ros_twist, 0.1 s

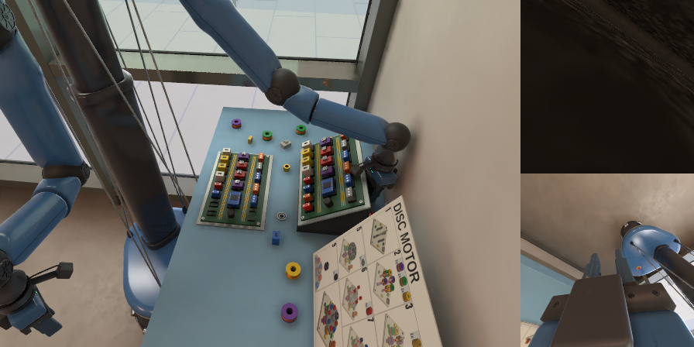R 323 -418 63, 0 0 -100, -100 1 0, 30. L 618 397 28, -3 -5 -100, 82 -57 0, 25. Base. Camera 817 -278 761, -49 50 -72, 72 70 0

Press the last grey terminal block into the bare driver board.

right_twist: {linear: {x: 0.000, y: 0.000, z: 0.000}, angular: {x: 0.00, y: 0.00, z: 0.00}}
right_gripper: {position: 0.030}
left_twist: {linear: {x: 0.000, y: 0.000, z: 0.000}, angular: {x: 0.00, y: 0.00, z: 0.00}}
left_gripper: {position: 0.000}
cmd_vel: {linear: {x: 0.000, y: 0.000}, angular: {z: 0.00}}
